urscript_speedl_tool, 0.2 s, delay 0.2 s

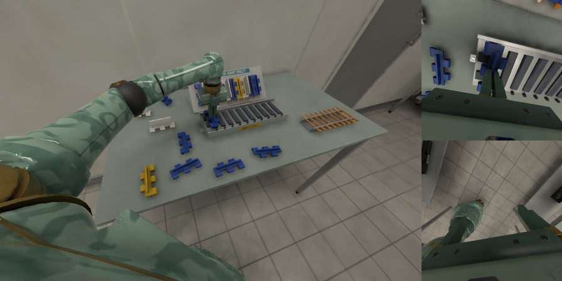R 544 238 -4, 0 100 1, 90 0 -44, 110. L 8 403 509, 1 100 0, 95 -1 31, 4. Base. Head 26 49. Camera 1338, 0 75 66, 100 0 0

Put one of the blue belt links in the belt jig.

speedl(in_tool([0.000, 0.000, 0.000, 0.00, 0.00, 0.00]), a=5) # right
rq_move(0) # right
speedl(in_tool([0.002, 0.001, 0.059, 0.00, 0.00, 0.00]), a=5) # left
rq_move(254) # left
set_base([0.000, 0.000, 0.00])
set_head([0.00, 0.00])
